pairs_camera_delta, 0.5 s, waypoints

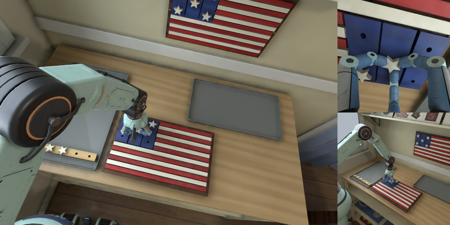R -134 75 830, -8 49 87, -86 -47 19, 21, tips 0 -21 133, 15 9 132, -14 9 131. Base. Camera 1647, 10 -46 -88

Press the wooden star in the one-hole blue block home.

position x=+3 y=-5 z=-11 rotation rx=+1.6 ry=-1.2 rz=+0.8 grip=+10 thumb thumb_x=+0 thumb_y=-2 thumb_z=+0 index index_x=+6 index_y=+3 index_z=+1 middle middle_x=-6 middle_y=+3 middle_z=+1 | base forward=+0 left=+0 turn_left=+0.0
